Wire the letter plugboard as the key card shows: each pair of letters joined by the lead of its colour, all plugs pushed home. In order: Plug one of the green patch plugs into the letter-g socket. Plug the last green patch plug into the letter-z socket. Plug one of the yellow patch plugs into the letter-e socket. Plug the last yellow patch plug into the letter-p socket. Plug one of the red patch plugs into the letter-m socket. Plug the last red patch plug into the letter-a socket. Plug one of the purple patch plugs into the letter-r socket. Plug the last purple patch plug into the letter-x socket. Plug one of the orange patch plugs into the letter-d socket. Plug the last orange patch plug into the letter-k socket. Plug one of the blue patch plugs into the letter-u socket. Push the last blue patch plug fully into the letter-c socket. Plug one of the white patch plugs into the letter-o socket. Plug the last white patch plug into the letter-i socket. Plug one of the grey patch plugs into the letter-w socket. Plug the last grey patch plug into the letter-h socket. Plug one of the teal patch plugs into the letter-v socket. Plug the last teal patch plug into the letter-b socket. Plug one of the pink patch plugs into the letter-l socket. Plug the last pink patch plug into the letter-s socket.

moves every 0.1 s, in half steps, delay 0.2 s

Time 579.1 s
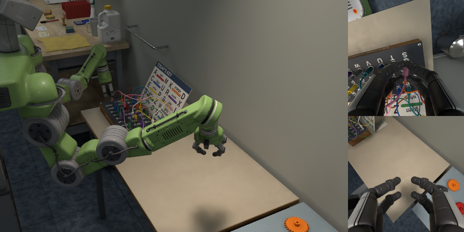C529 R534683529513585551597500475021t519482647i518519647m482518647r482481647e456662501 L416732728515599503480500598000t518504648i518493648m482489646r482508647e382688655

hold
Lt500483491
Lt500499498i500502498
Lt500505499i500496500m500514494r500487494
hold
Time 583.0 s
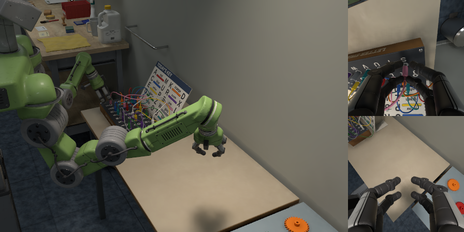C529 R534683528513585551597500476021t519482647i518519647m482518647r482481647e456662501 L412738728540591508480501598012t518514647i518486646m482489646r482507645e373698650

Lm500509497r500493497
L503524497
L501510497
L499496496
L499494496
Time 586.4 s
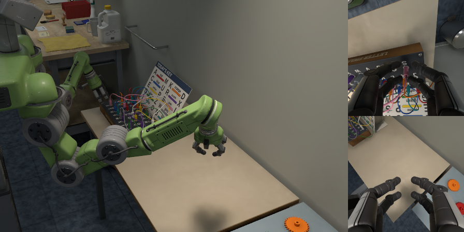C529 R534683529513585551597500475021t519482647i518519647m482518647r482481647e456662501 L407735726538592508480500598026t518521647i518479647m482483646r482516646e370698648

L445476467
L447480464499504503500
L443482459499506503500m500499500
L441484458498506501500
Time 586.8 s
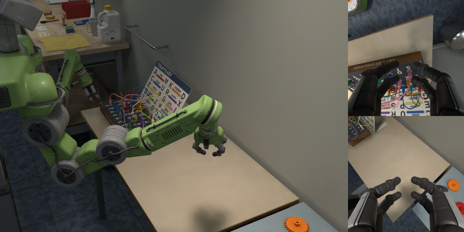C529 R534683529513585551597500475021t519482647i518519647m482518647r482481647e456662501 L395730719538592507482499598030t518523647i518477647m482478646r482522647e366699642

L445488459498506501500
L456490466498506501500
L472494479
hold
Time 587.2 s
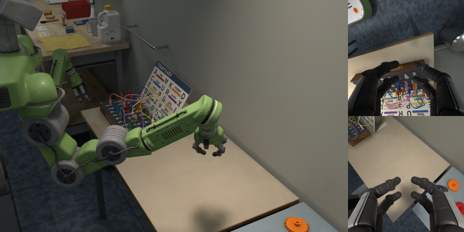C529 R534683529513585551597500475021t519482647i518519647m482518647r482481647e456662501 L384727711538592506486499599030t518523647i518477647m482477647r482523647e361699636

hold
hold
hold
hold
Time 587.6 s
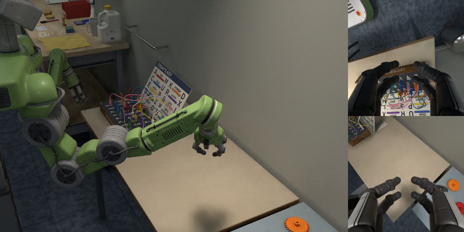C529 R534683529513585551597500475021t519482647i518519647m482518647r482481647e456662501 L383727710538592505487500599030t518523647i518477647m482477647r482523647e361698636

hold
hold
hold
hold
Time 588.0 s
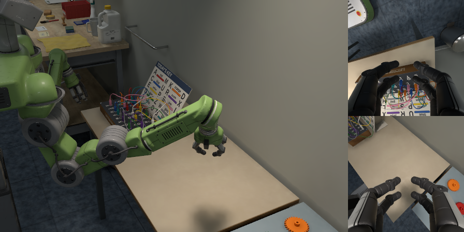C529 R534683529513585551597500475021t519482647i518519647m482518647r482481647e456662501 L383727710538592505487500599030t518523647i518477647m482477647r482523647e361698636

hold
hold
hold
hold
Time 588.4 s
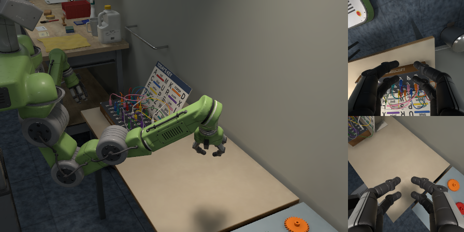C529 R534683529513585551597500475021t519482647i518519647m482518647r482481647e456662501 L383727710538592505487500599030t518523647i518477647m482477647r482523647e361698636

done
